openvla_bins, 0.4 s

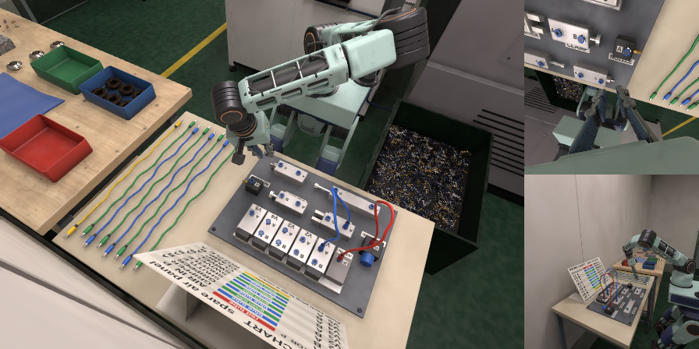R 7 -65 862, 27 29 92, -96 11 25, 22. Base. Camera 1651, 4 -57 -82

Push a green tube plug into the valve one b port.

95 109 154 172 136 162 41 128 128 128
